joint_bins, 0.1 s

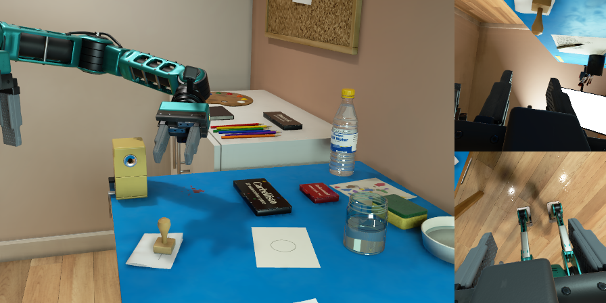R joints 91 9 -75 92 -89 105 -97, 409 24 227, 0 0 -100, 0 -100 0, 94. L joints 57 71 -65 79 145 -62 95, 510 325 152, 33 -83 -45, 93 37 0, 46. Torso joints 130. Camera 1008 -353 415, -47 83 -29, 87 50 2

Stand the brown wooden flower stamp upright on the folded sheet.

done
